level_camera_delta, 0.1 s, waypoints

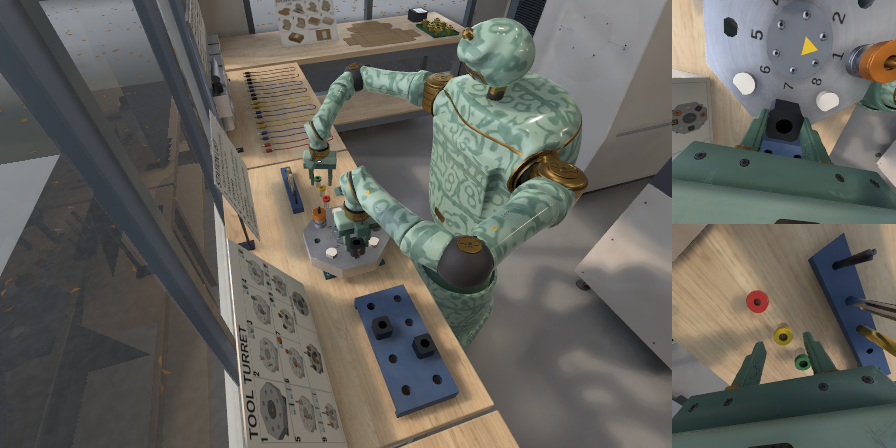R -73 756 928, -1 100 0, -100 -1 7, 52. L 38 691 575, 0 100 0, 96 0 28, 42. Base. Camera 1621, -2 73 69, 100 3 0

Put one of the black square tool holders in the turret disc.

R500500500 L500508499500500499490 B500500500
